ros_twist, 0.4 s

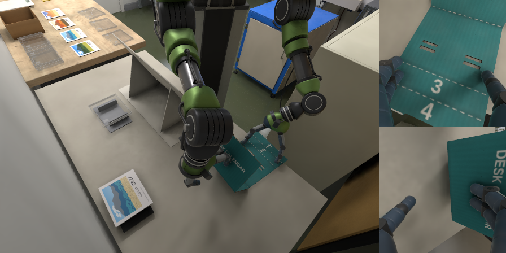R 528 -157 125, -18 43 -89, -36 81 46, 83, tips 0 -51 145, 12 49 147, -12 49 146. L 423 81 21, 48 -48 -74, -75 -66 -5, 119, tips 0 69 146, 12 -67 146, -12 -68 147. Base. Camera 771 -284 654, -61 14 -78, 17 98 5

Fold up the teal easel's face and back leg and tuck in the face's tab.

right_twist: {linear: {x: -0.077, y: 0.134, z: -0.009}, angular: {x: -0.03, y: -0.02, z: 0.00}}
right_gripper: {position: 0.083}
right_thumb: {thumb_x: 0.000, thumb_y: 0.000, thumb_z: 0.000}
right_index: {index_x: 0.000, index_y: 0.000, index_z: 0.000}
right_middle: {middle_x: 0.000, middle_y: 0.000, middle_z: 0.000}
left_twist: {linear: {x: 0.000, y: 0.000, z: 0.000}, angular: {x: 0.00, y: 0.00, z: 0.00}}
left_gripper: {position: 0.104}
left_thumb: {thumb_x: 0.000, thumb_y: 0.000, thumb_z: 0.000}
left_index: {index_x: 0.000, index_y: 0.000, index_z: 0.000}
left_middle: {middle_x: 0.000, middle_y: 0.000, middle_z: 0.000}
cmd_vel: {linear: {x: 0.000, y: 0.000}, angular: {z: 0.000}}
